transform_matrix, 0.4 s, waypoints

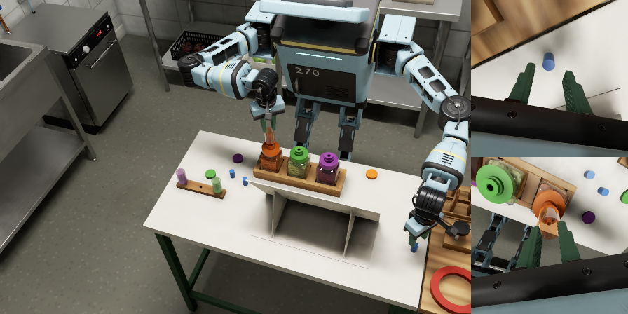R 402 -110 242, 0 0 -100, 60 -80 0, 23. L 595 453 75, 0 1 -100, 80 -60 -1, 39. Base. Camera 1487 336 1410, -59 -32 -74, -37 92 -11
right matrix: 0.803 0.596 0.000 0.402 0.596 -0.803 0.000 -0.110 0.000 0.000 -1.000 0.242; gripper: 0.023
left matrix: 0.605 0.797 -0.002 0.595 0.796 -0.605 0.007 0.453 0.004 -0.006 -1.000 0.075; gripper: 0.039
base: 0.000 0.000 0.000

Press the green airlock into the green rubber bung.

right matrix: 0.803 0.596 0.003 0.402 0.596 -0.803 0.000 -0.110 0.003 0.002 -1.000 0.247
left matrix: 0.605 0.797 -0.001 0.595 0.797 -0.605 0.007 0.453 0.005 -0.005 -1.000 0.075
